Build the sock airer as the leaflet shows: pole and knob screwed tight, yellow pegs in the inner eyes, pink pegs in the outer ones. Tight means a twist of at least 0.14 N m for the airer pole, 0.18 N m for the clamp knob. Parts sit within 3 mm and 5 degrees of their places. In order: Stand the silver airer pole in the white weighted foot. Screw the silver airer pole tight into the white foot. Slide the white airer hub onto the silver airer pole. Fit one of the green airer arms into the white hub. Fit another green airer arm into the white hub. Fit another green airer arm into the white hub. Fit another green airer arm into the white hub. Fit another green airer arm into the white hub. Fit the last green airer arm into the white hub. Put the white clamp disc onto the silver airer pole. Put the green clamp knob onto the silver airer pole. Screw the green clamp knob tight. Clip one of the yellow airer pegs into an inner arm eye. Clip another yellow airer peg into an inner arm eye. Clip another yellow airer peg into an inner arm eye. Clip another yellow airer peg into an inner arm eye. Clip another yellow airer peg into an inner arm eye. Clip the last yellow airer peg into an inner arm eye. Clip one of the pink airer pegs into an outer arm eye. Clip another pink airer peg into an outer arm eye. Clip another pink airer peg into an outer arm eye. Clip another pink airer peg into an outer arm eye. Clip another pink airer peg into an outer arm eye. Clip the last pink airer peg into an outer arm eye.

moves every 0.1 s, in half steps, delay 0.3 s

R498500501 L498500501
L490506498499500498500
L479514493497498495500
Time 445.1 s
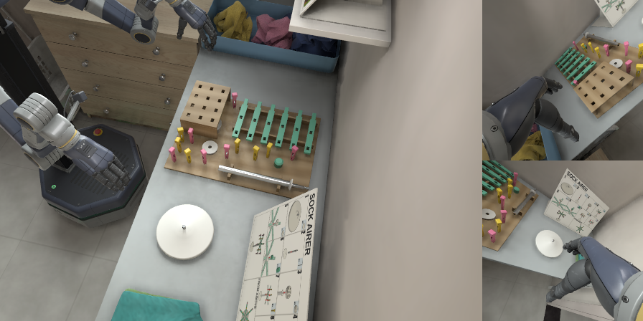C559 R414717371500600500591500458096t515488623i521606624m504606625r487607622l472604602e358733397 L465715496500600500409500542096t515512623i521394624m504394625r487393622l472396602e415731531

L463524483496496491500
L447532477497496488500
L434542470495494485500
L423550462494492483500
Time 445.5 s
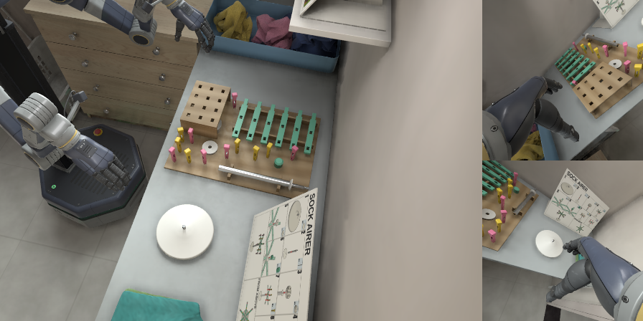C559 R414717371500600500591500458096t515488623i521606624m504606625r487607622l472604602e358733397 L462716495502600499409503541096t515512623i521394624m504394625r487393622l472396602e413733531

L417554458493492481500
L417554458493494481500
R498502501 L427560465493494481500
L439566472494492483500
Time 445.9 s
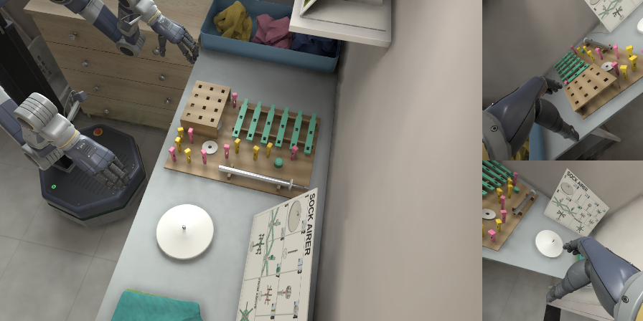C559 R414717371500600500591500458096t515488623i521606624m504606625r487607622l472604602e358733397 L448726487515599495408516536096t515512623i521394624m504394625r487393622l472396602e400746529

L450574475492494484500
L464580477494494483500
L472584480496494482500
L478584482497494484500
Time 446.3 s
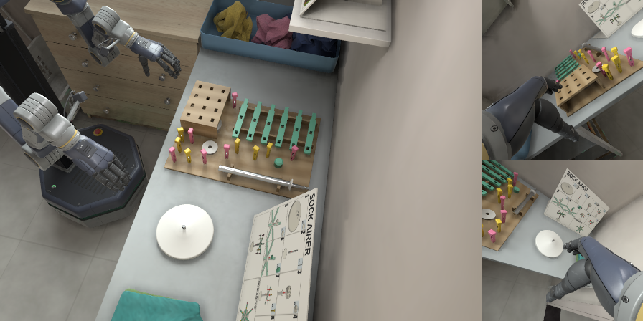C559 R414717371500600500591500458096t515488623i521606624m504606625r487607622l472604602e358733397 L434739479529595491409530529096t515512623i521394624m504394625r487393622l472396602e370759529

L480578483496494487500
L484560486497496488500
L488542490497498490500
L493524495
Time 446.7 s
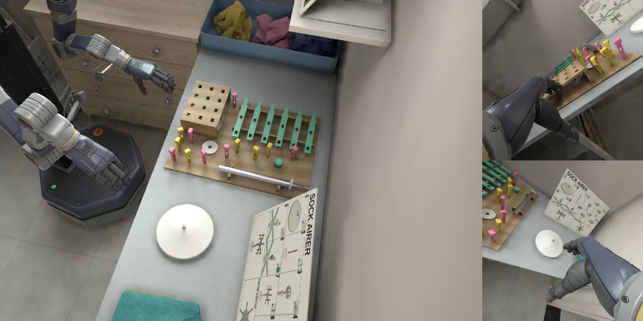C559 R414717371500600500591500458096t515488623i521606624m504606625r487607622l472604602e358733397 L429757475541591490412542524096t515512623i521394624m504394625r487393622l472396602e335757533

Le488496495
hold
hold
hold
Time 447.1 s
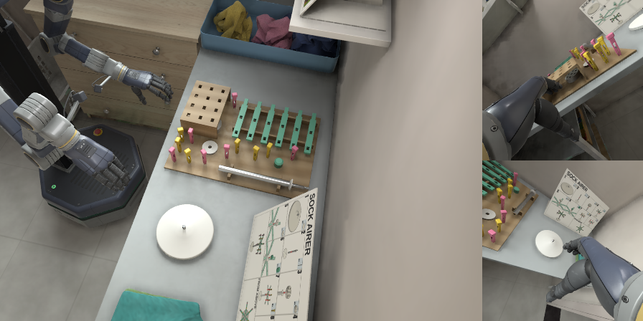C559 R414717371500600500591500458096t515488623i521606624m504606625r487607622l472604602e358733397 L427764472546588489415547522096t515512623i521394624m504394625r487393622l472396602e324753534

hold
L499502503
L499504503
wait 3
Lt505497501i500497499m500499500
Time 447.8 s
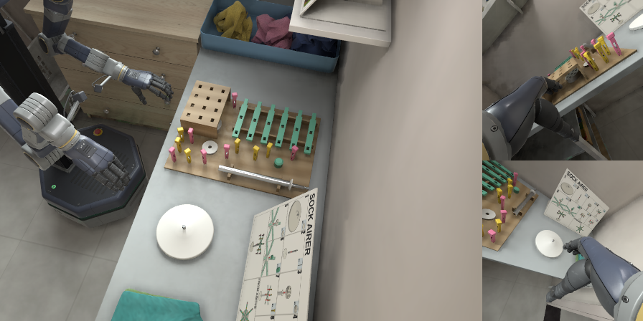C559 R414717371500600500591500458096t515488623i521606624m504606625r487607622l472604602e358733397 L427764473546588489414547522096t515512623i521394624m504394625r487393622l472396602e323753533

Lt534476502i501487494m500492499r500497499
Lt557446489i503478488m500478495r499488496l498496497
Lt552420469i505469477m500465486r497476488l494493495
Lt514413454i504475480m500469484r496473484l491487489
Lt486436462m500481487r497481487l491485486
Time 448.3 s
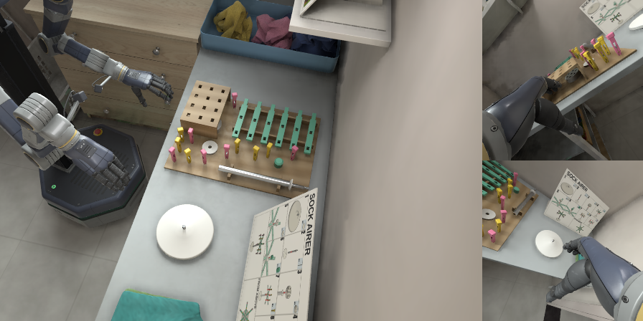C559 R414717371500600500591500458096t515488623i521606624m504606625r487607622l472604602e358733397 L427764473545588489414547522096t537500625i522387621m504388625r487391621l472395602e323753533

Lt479466479i501494494m500490491r498490492l494489489
Lt490489492i501497496m501493493r499492491
Lt493495497i501497496l498496495
L498508501t495497499i501498497l498495494
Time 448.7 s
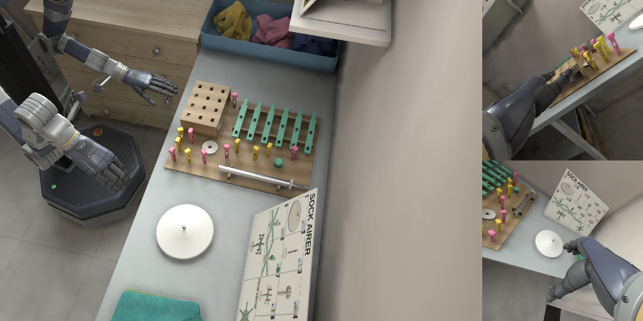C559 R414717371500600500591500458096t515488623i521606624m504606625r487607622l472604602e358733397 L427764473545588489414547522034t566405579i526359600m504353608r484362605l463384593e323753533

L502516499499500498500i500497496m500499499
L506530499498500496500i500497496r500499500
L508546498497500495500
L509554496496502493500
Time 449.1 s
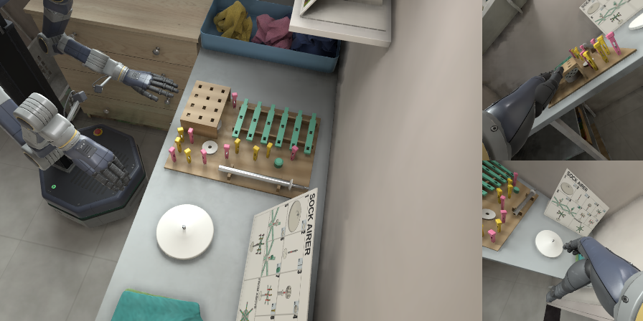C559 R414717371500600500591500458096t515488623i521606624m504606625r487607622l472604602e358733397 L427765473546588489415547522029t556397574i527358599m505347602r483356597l461380589e323753533

L510554493496502493500i500498498
L513552491498500492500i500497496
L522548489499500494500i500498497
L526538489498500496500
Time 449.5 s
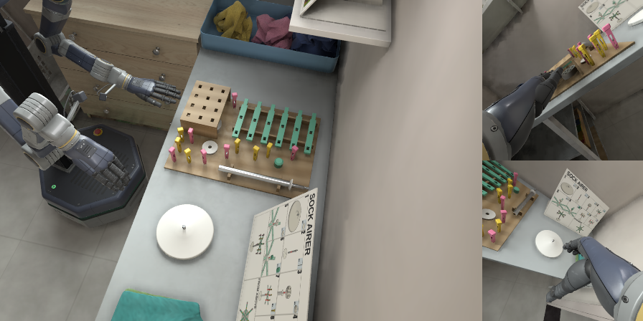C559 R414717371500600500591500458096t515488623i521606624m504606625r487607622l472604602e358733397 L429774472549586487417551522029t555396575i526358599m505347602r483355597l460379588e321751533

L525524492i500501501
L518512496
hold
hold
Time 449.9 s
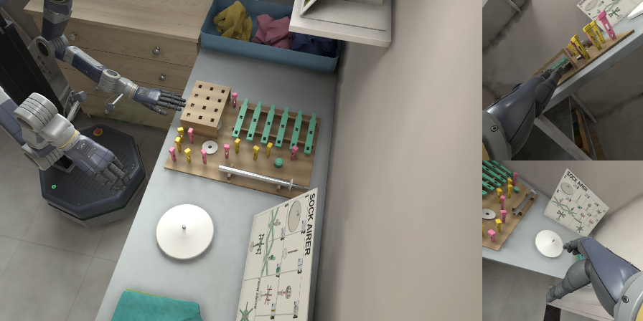C559 R414717371500600500591500458096t515488623i521606624m504606625r487607622l472604602e358733397 L434783469552584486419554521030t555396575i526356596m505347602r483355597l460379588e323753530

hold
hold
L500500500
L504500500
L506502499
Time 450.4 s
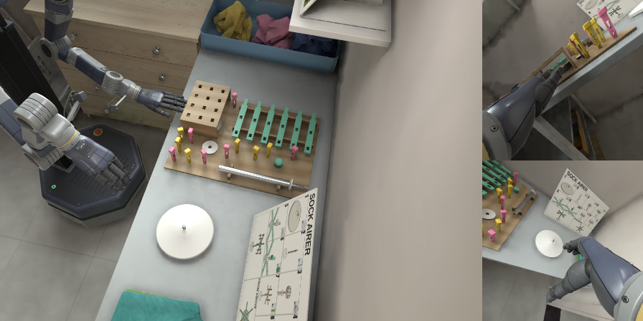C559 R414717371500600500591500458096t515488623i521606624m504606625r487607622l472604602e358733397 L436784469552584486419554521030t555396575i526357597m505347602r483355597l460379588e326754530

L509504500
L510504497
L510502497
L510502497
